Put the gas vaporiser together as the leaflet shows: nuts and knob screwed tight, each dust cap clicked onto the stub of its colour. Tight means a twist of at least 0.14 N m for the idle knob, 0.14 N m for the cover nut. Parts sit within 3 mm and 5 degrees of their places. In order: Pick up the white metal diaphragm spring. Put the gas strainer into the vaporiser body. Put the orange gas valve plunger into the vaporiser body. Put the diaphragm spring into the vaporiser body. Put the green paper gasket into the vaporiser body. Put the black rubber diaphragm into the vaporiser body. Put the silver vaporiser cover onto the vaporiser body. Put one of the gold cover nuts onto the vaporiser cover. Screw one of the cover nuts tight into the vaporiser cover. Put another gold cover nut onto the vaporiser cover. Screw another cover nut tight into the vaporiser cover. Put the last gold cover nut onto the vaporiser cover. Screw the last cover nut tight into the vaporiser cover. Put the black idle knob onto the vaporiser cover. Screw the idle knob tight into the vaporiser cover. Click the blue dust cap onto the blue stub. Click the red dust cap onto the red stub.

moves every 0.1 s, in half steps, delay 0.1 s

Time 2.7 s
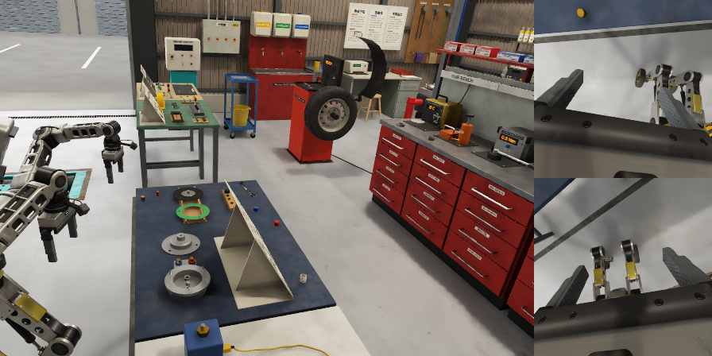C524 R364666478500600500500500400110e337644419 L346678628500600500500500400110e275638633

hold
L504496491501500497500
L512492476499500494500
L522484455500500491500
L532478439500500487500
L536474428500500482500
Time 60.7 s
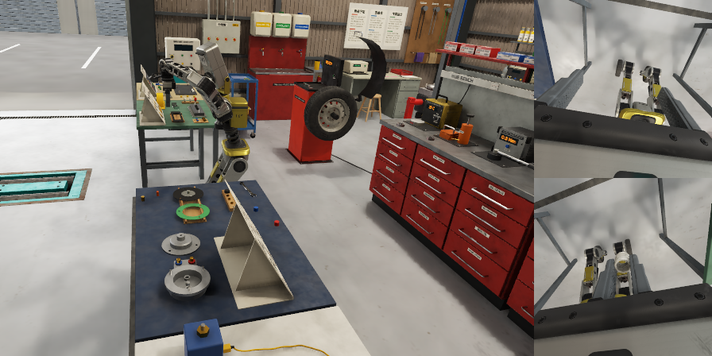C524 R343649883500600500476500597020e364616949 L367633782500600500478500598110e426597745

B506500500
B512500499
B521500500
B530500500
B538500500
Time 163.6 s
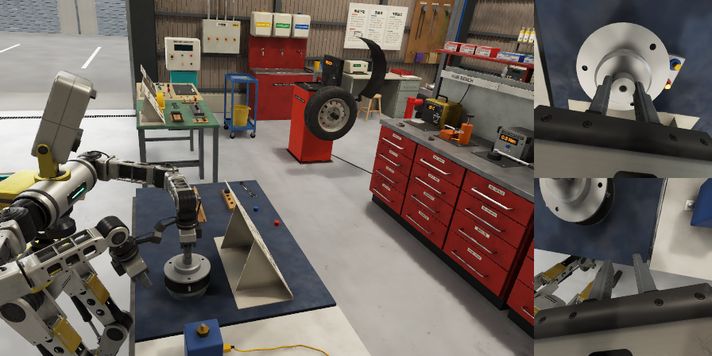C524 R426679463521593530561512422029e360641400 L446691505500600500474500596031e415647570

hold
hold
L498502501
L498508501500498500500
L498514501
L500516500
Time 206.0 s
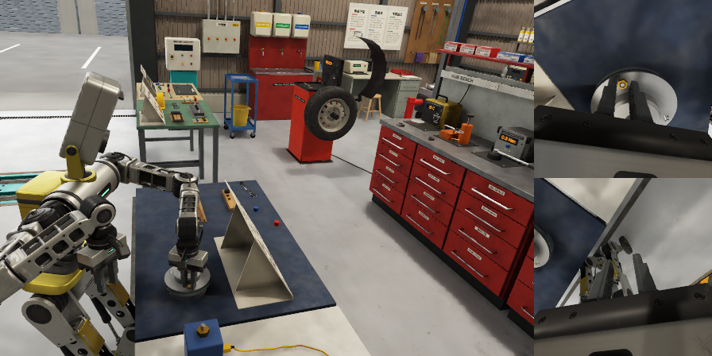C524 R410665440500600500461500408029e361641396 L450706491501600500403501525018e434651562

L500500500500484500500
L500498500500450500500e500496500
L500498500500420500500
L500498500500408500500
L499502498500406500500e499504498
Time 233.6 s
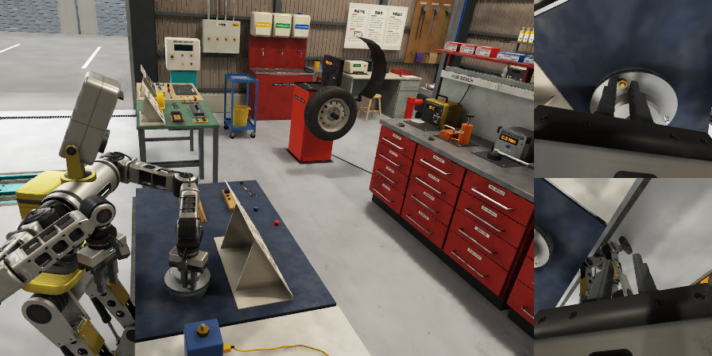C524 R410665440500600500461500408029e361641396 L450706491501600500403501523018e434651562

L498500501500412500500
L500500500500406500500e500500500
L500500500500406500500
L502498499500408500500
L500500500500432500500
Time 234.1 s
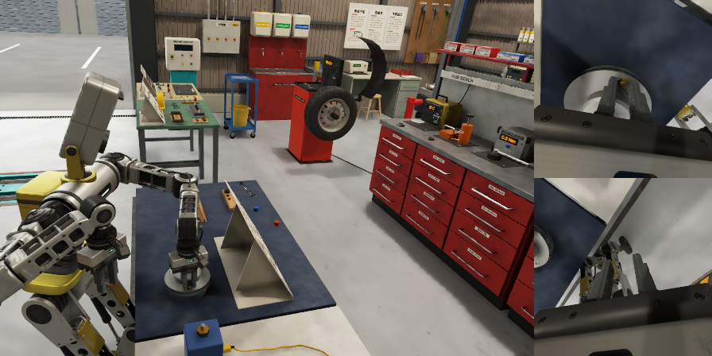C524 R410665440500600500461500408029e362641396 L450706491501600500416501446018e434651561

L500500500500468500500
hold
L500500500500500500491
hold
L500500500500500500500
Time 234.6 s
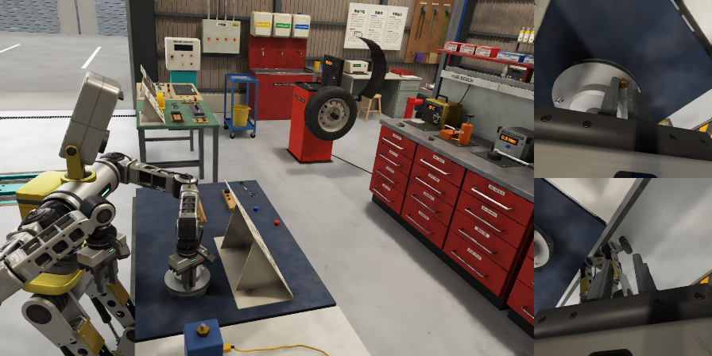C524 R410665440500600500461500408029e362641396 L450706491501600500430501428013e434652561

hold
hold
L500500500500524500500
L500500500500562500500e501492502
L500500500500586500500
L500500500500594500500
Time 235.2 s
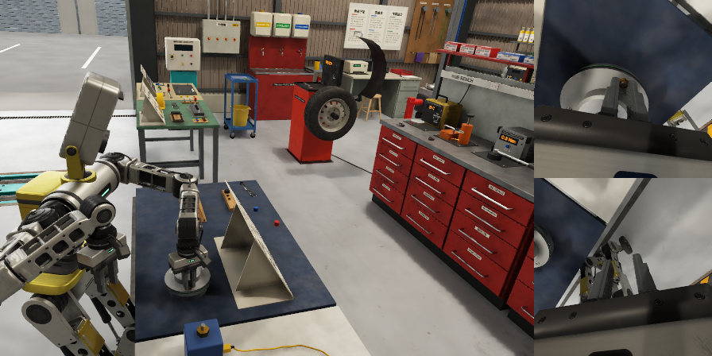C524 R410665440500600500461500408029e362641396 L450706491501600500412501452012e434652561

L499502498500594500500
L499502498500594500500
L496502497500570500500e500494500
L496502497500532500500
hold
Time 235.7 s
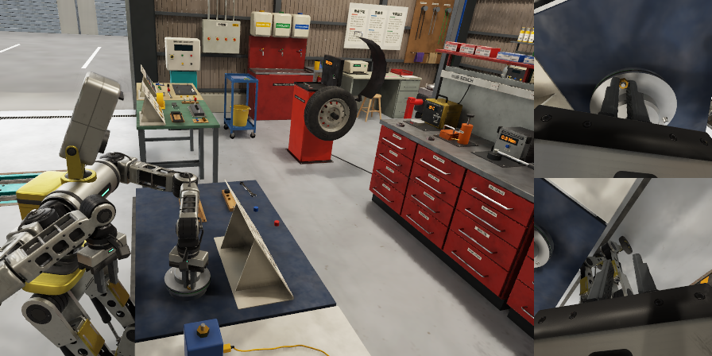C524 R410665440500600500461500408029e362641396 L451706491501600500403501524012e434651561

hold
L500500500500500500500
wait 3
L500500500500500500506
hold
hold
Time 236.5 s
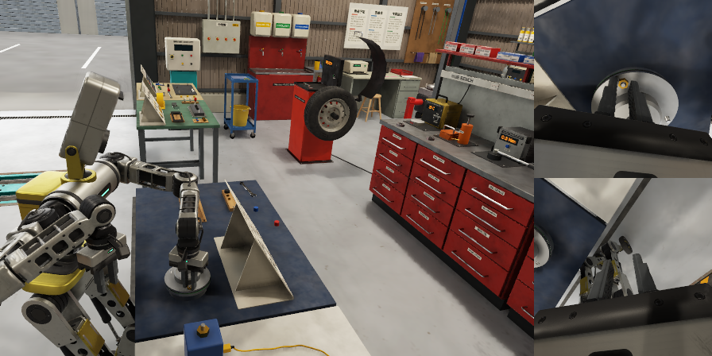C524 R410665440500600500461500408029e361641396 L451706491501600500403501525018e434650561

hold
L500500500500494500500
L499502498498464501500
L496502497498430501500
L496502497500410500500
L499502498500406500500
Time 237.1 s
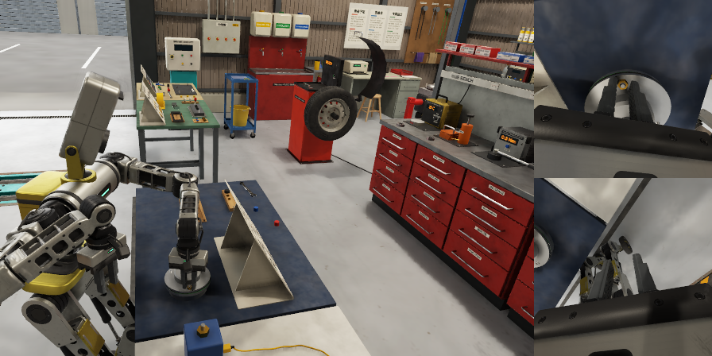C524 R410665440500600500461500408029e362641396 L450706491501600499400501499018e434651562

L502500499500406500500e499500498
L501500502501410502500
L500500500500442500500
L500500500500478500500
hold
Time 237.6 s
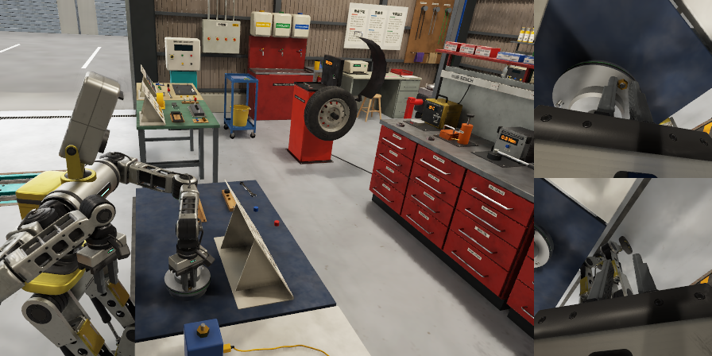C524 R410665440500600500461500408029e361641396 L450706491501600501429501430018e434652561

L500500500500500500491
hold
hold
hold
L499500498498504501500
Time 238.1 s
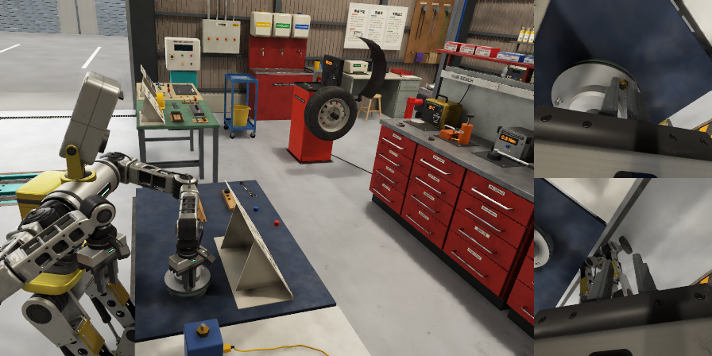C524 R410665440500600500461500408029e361641396 L450706491501600501430501428012e434652561

L499502498498536501500
L499502498500572500500
L498502501500590500500e502494499
L498502501500594500500
L498502501500594500500
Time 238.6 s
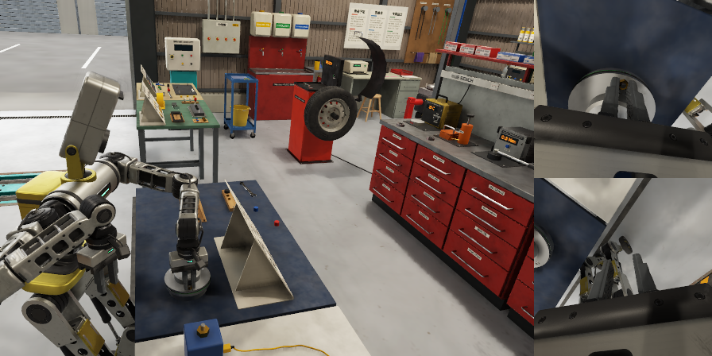C524 R410665440500600500461500408029e361641396 L450706491501600500404501472012e434652561

L497502499500590500514
L497502499500560500506
L500500500500520500500
L501498502500470500500e502494499
L501498502500430500500
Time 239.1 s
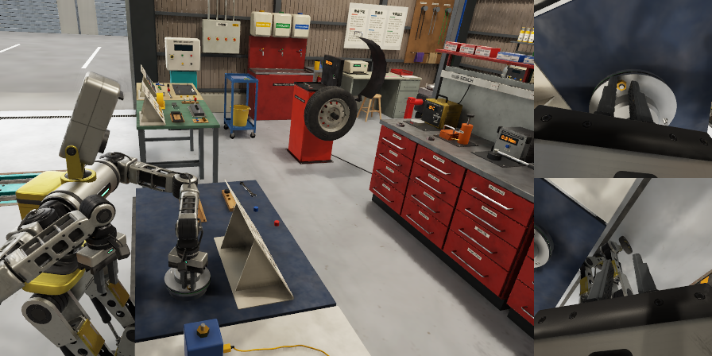C524 R410665440500600500461500408029e361641396 L450706491500600499402501521018e434652561

L500498500500410500500
L500498500501406502500
L500500500501406502500e498500501
L500500500500410500500
L500500500500440500500
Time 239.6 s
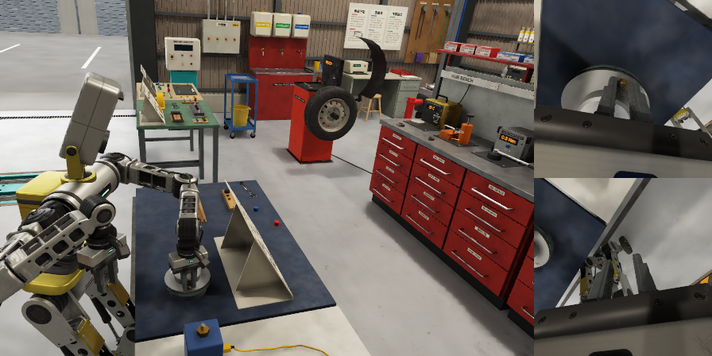C524 R410665440500600500461500408029e362641396 L450706491500600500418500442018e434652561

hold
L500500500500496500500
L500500500500500500491
hold
hold
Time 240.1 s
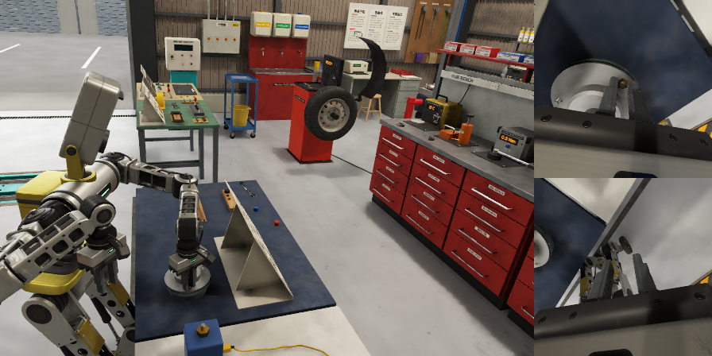C524 R410665440500600500461500408029e361641396 L450706491500600500431500428013e434652561

hold
L499500498500504500500
L500502500500536500500
L500502500500572500500
L500502500500590500500
L500502500500594500500e501492502
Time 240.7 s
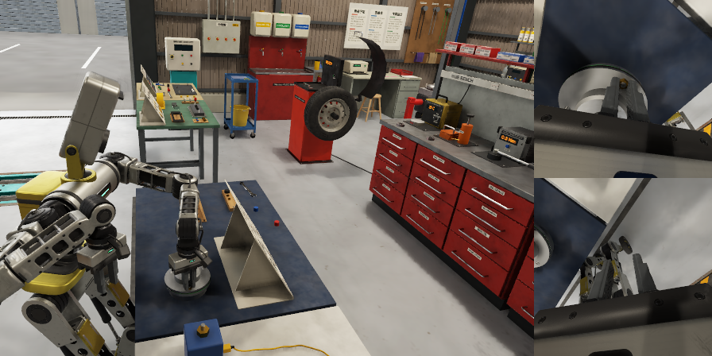C524 R410665440500600500461500408029e361641396 L450706491500600500414500449012e434652561

L500502500500594500500
L500502500500590500515
L499502498500558500506
L499502498500522500500
hold
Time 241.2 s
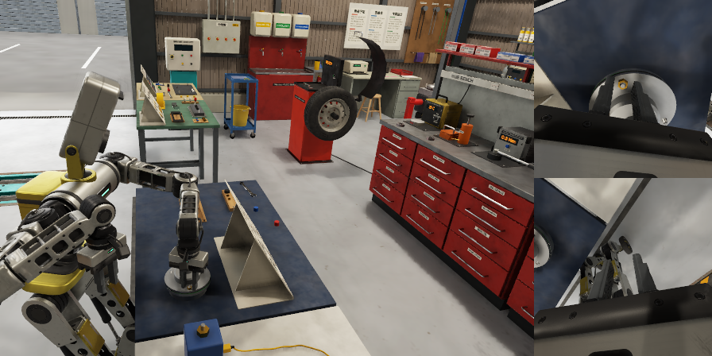C524 R410665440500600500461500408029e361641396 L450706491500600500403500523018e434651561

L501500502500496500500
L500498500500464500500
L500498500500428500500
L500498500500410500500e500500500
L500500500500406500500
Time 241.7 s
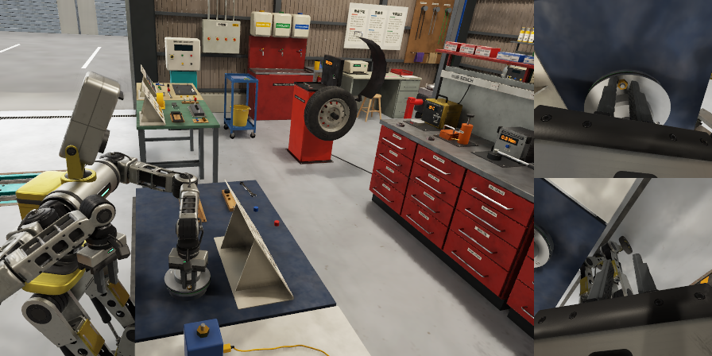C524 R410665440500600500461500408029e361641396 L450706491500600500400500499018e434652561

L500500500500406500500
L500500500500410500500e500500500
L500500500500442500500
L500500500500478500500
hold
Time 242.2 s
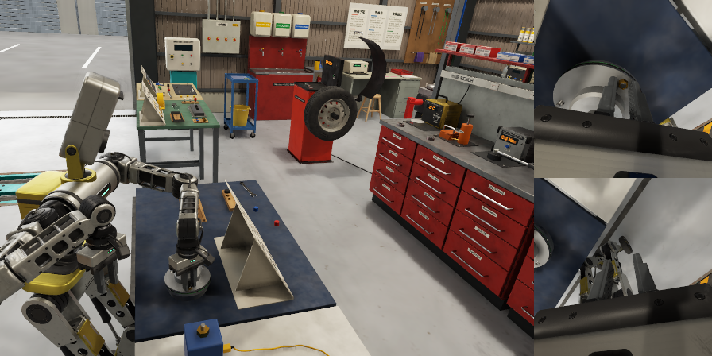C524 R410665440500600500461500408029e361641396 L450706491501600500429501430018e434652561

L500500500500500500491
hold
hold
hold
L500500500500504500500
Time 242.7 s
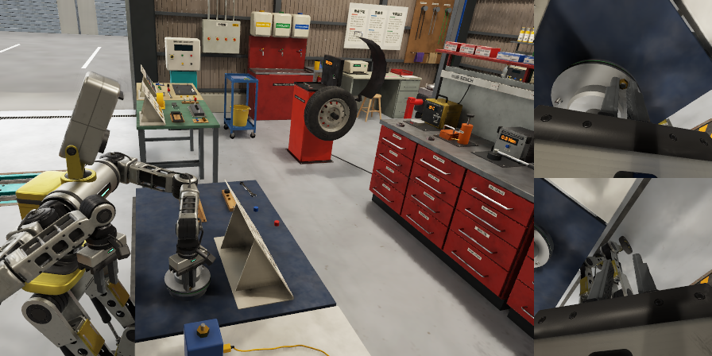C524 R410665440500600500461500408029e361641396 L450706491501600500430500428013e434652561

L500500500500536500500
L500500500500572500500
L500502500500590500500
L498502501500592500500
L498502501500594500500e502492499
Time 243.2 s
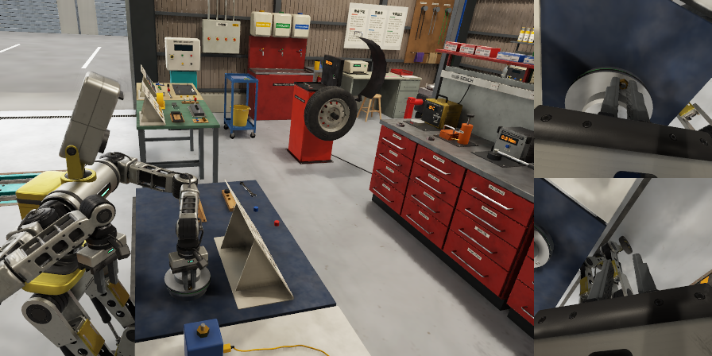C524 R410665440500600500461500408029e361641396 L450706491501600500407501465012e434652561

L498502501500590500500
L498502501500560500500
hold
hold
hold
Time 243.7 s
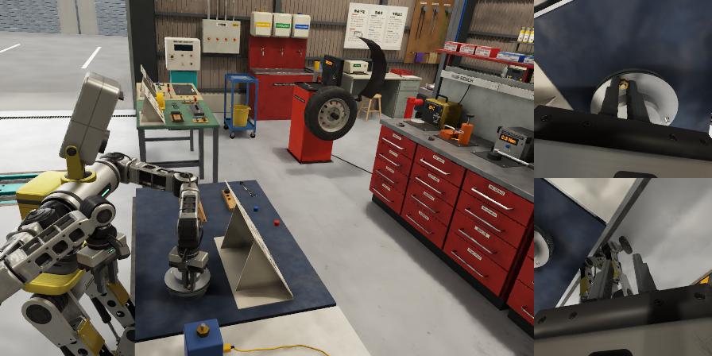C524 R410665440500600500461500408029e362641396 L450706491501600499403501525012e435651562

L498500501503500501514
L498500501503500501506
hold
hold
L500500500498482501500
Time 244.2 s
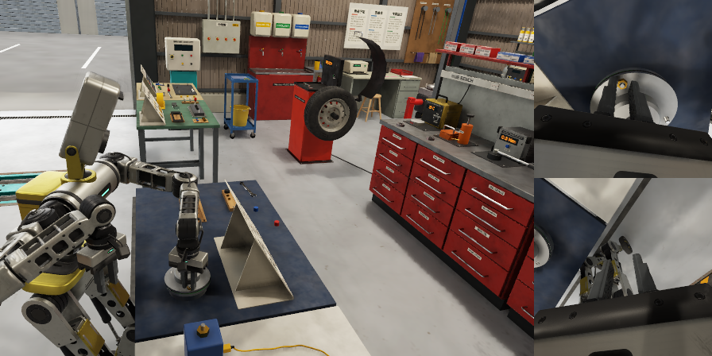C524 R410665440500600500461500408029e362641396 L450706491500600500403500525018e434651561

L500500500497446499500
L500500500500416500500
L500500500500406500500
L500500500500406500500e500500500
L500500500500406500500
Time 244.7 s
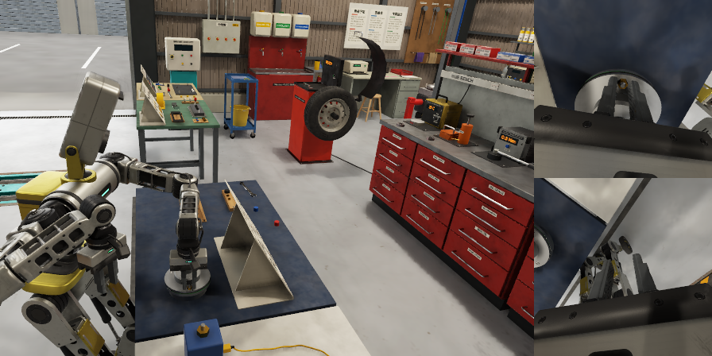C524 R410665440500600500461500408029e362641396 L450706491501600500404500473018e434652561

L500500500500424500500
L500500500500460500500
hold
hold
L500500500500502500489
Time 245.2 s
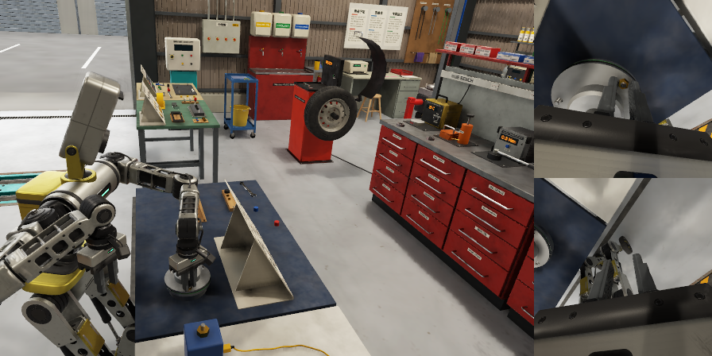C524 R410665440500600500461500408029e361641396 L450706491501600500431501428018e434652561

hold
hold
hold
L500500500500508500500
L500500500500526500495
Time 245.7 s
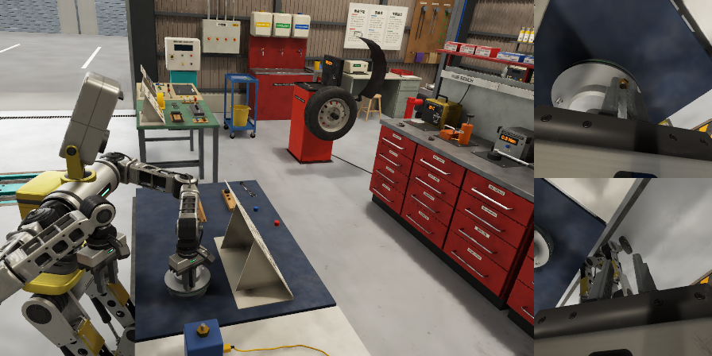C524 R410665440500600500461500408029e361641396 L450706491501600500430500428012e434652561

L500500500500542500500
L500500500500546500500
L499500498500546500500e501492497
L499500498500546500500
L499500498500548500500
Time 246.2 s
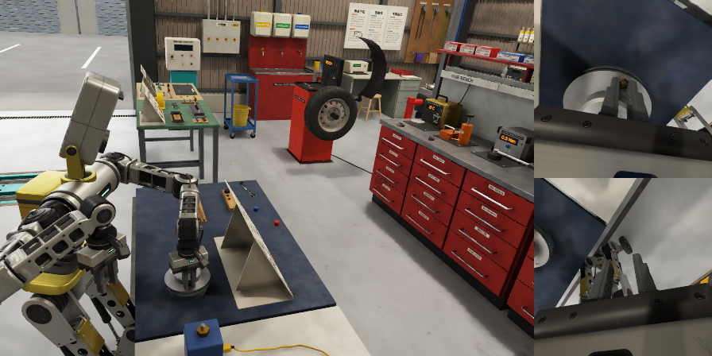C524 R410665440500600500461500408029e362641396 L450706491501600500410500456012e434652562

L499502498500548500500
L499502498500546500500
L497502499500546500500
L497502499500546500500
L497502499500546500500
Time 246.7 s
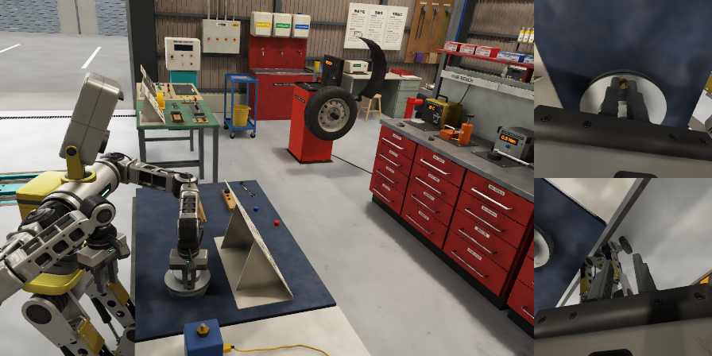C524 R410665440500600500461500408029e362641396 L450706491500600500400500499012e434651562

L497502499500538500500
L497502499500520500500
hold
hold
L497502499500500500514
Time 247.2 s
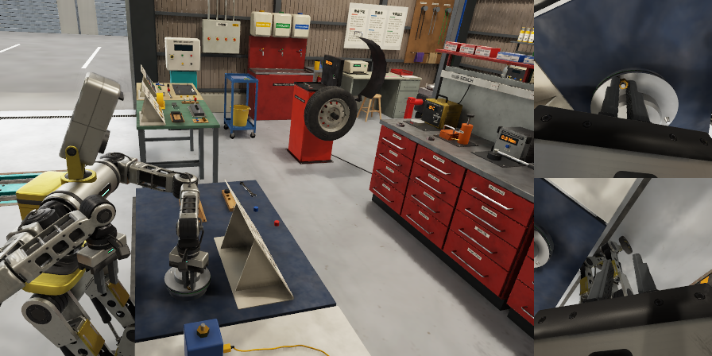C524 R410665440500600500461500408029e362641396 L451706491501600500403501525012e434651562

L497502499500500500506
L500500500500496500500
L500500500500464500500e500496500
L500500500500428500500
L500500500500410500500
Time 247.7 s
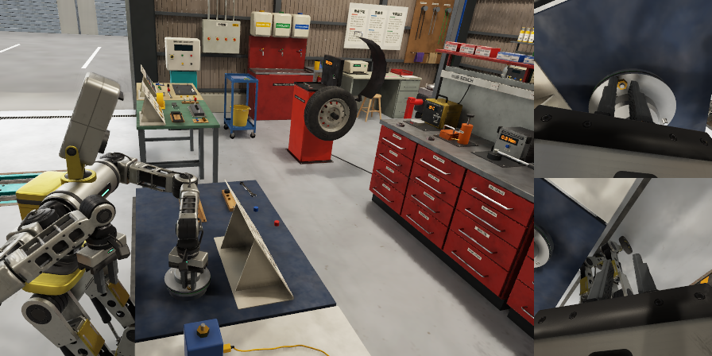C524 R410665440500600500461500408029e361641396 L450706491500600500401501515018e434651561

L500500500500406500500e500502500
L500500500500406500500
L498498501500410500500
L498500501500442500500
L500500500500478500500
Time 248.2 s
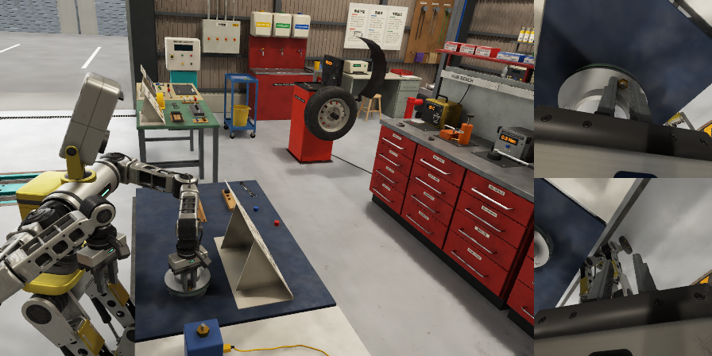C524 R410665440500600500461500408029e362641396 L450706491501600500423501436018e434652561

hold
L500500500500500500489
hold
hold
hold
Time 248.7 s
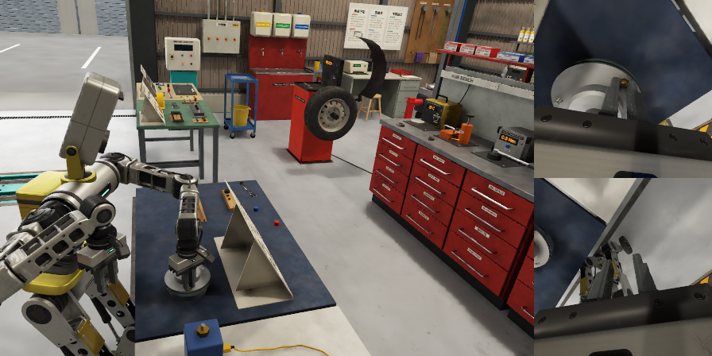C524 R410665440500600500461500408029e362641396 L450706491501600500430501428012e434653561

L500500500500502500500
L500500500500518500500
L500500500500536500500
L499500498500544500500
L499500498500546500500e500494500
L499500498500548500500
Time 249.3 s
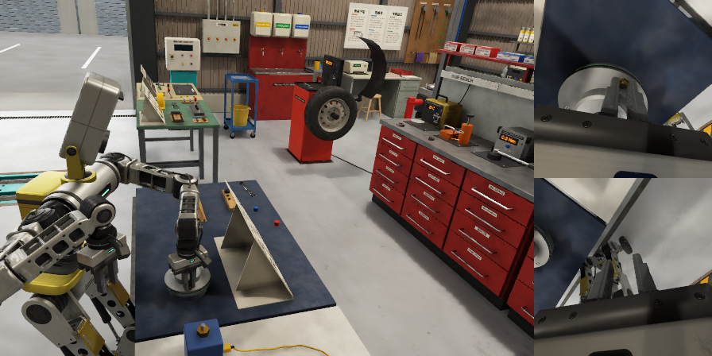C524 R410665440500600500461500408029e362641396 L450706491501600500417501445012e434652561

L499500498500548500500
L499498498500546500500
L499498498500546500500
L499500498500546500500
L499500498500548500500
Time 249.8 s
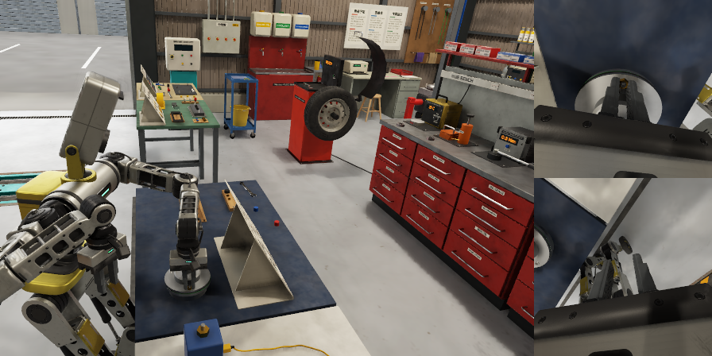C524 R410665440500600500461500408029e361641396 L450706491501600500401501485012e434652562

L497500499500548500500e502492495
L496500497500544500500
L496500497501530502500
hold
hold
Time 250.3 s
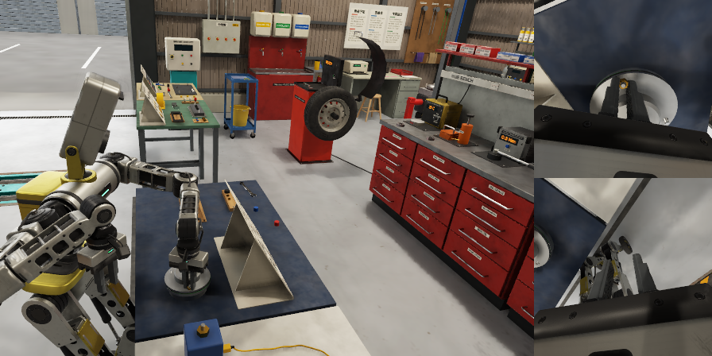C524 R410665440500600500461500408029e362641396 L451706491501600500403501524012e434651561

L496500497498500501514
L496500497498500501506
L500500500500496500500
L501500502500464500500
L501498502500428500500
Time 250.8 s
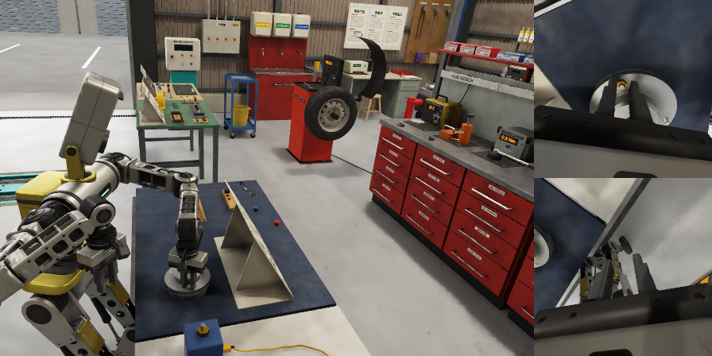C524 R409665440500600500461500408029e362641396 L450706491501600500403501524018e434651561

L501500502500410500500
L500500500500406500500e500498500
L500500500500406500500
L500500500500412500500
L499500498500442500500
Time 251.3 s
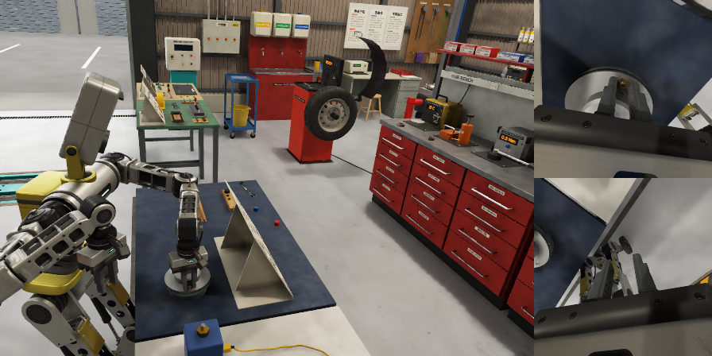C524 R410665440500600500461500408029e362641396 L450706491501600500414501449018e434651561

L499500498500476500500
L500500500
L501500502500500500489
hold
hold
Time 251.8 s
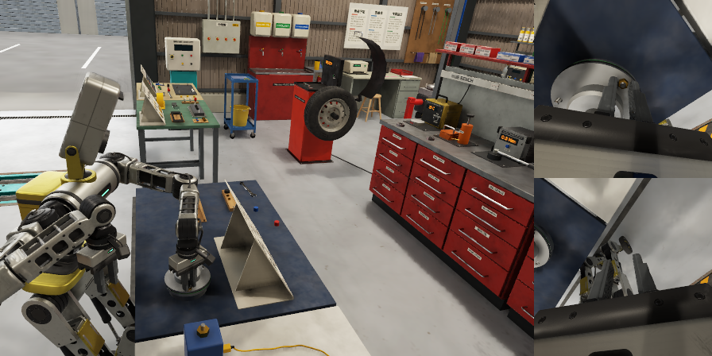C524 R410665440500600500461500408029e362641396 L450706491501600500431501428013e434652561

hold
L500500500500504500500
L500500500500518500500
L500500500500536500500
L500500500500546500500
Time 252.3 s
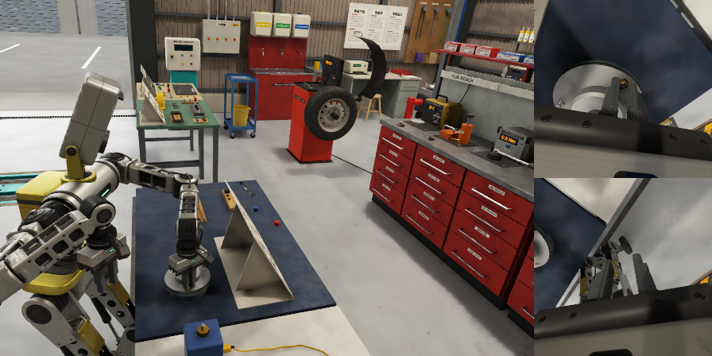C524 R410665440500600500461500408029e362641396 L450706491501600500425501434012e434652561

L500500500500548500500
L500500500500548500500
L500500500500548500500
L498500501500538500500e501494502
L498500501500526500500
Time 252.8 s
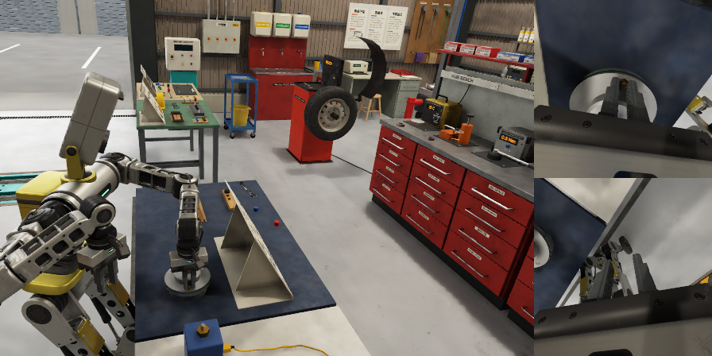C524 R410665440500600500461500408029e362641396 L450706491501600500404501471012e434652561

L500500500500490500500
hold
hold
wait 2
L500500500500504500500
L501500502500508500500
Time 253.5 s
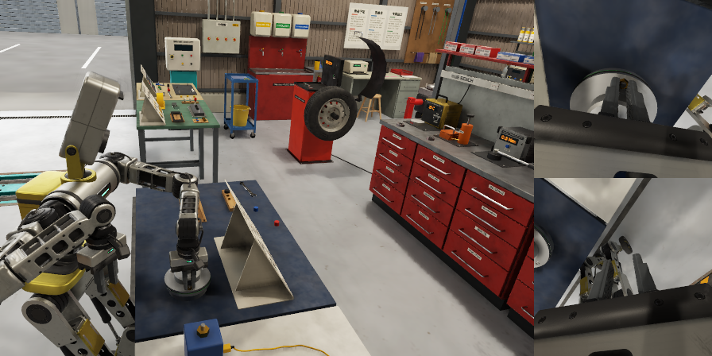C524 R410665440500600500461500408029e361641396 L450706491501600500405501468012e434652562

L499500503500510500500
L499500503500510500500
L498500501500508500500
L498500501502506499500
hold
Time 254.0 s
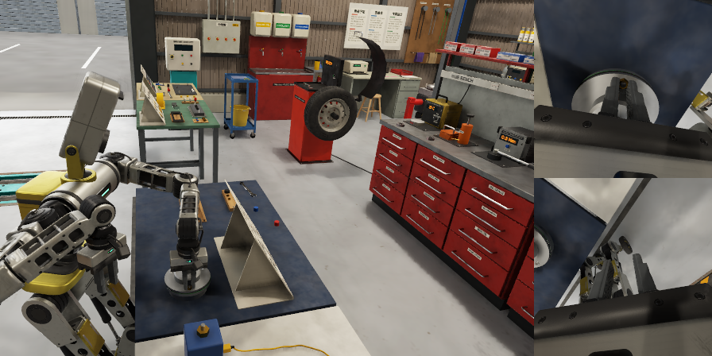C524 R410665440500600500461500408029e361641396 L450706491501600499404500474012e434652562

L498500501500504500500
hold
L498500501500506500500
hold
hold
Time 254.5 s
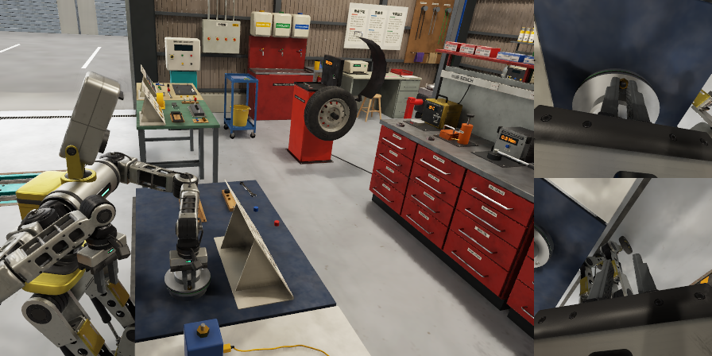C524 R410665440500600500461500408029e361641396 L450706491501600499403501475012e434652562

L498500501501502502500
hold
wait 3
L498500501500502500514
L498500501500502500508
hold
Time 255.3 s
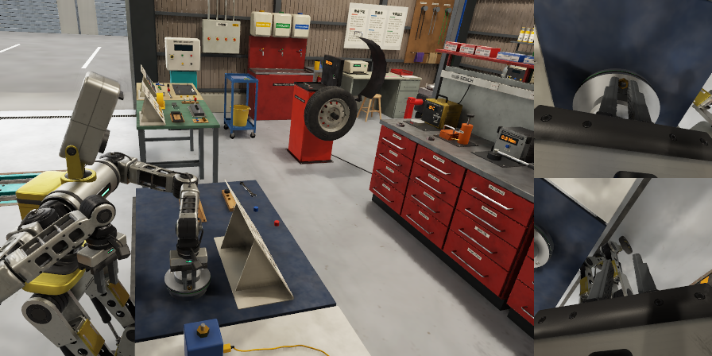C524 R410665440500600500461500408029e361641396 L450706491501600500403501476027e434652562

hold
L500496500
L501486497
L501476497
L501466497
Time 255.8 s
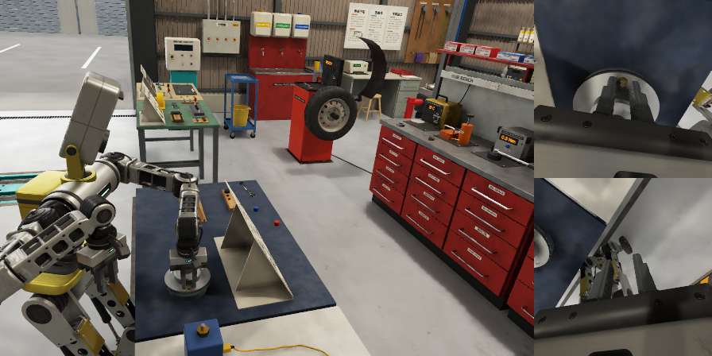C524 R410665440500600500461500408029e361641396 L450705491501600500403501477020e434651562

L501466497
L499472498
L498482501
hold
hold
